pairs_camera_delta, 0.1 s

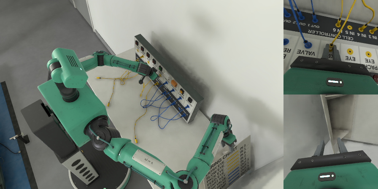R 468 289 1059, 41 75 52, -47 -31 82, 44. L 119 -139 1473, 53 15 83, -54 -70 47, 13. Base. Camera 2127, 0 -57 -82

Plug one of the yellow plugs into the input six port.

R: position x=+0 y=+0 z=+0 | L: position x=+3 y=-1 z=+1 rotation rx=+0.0 ry=+0.1 rz=-0.1 grip=-13 | base forward=+0 left=+0 turn_left=+0.0
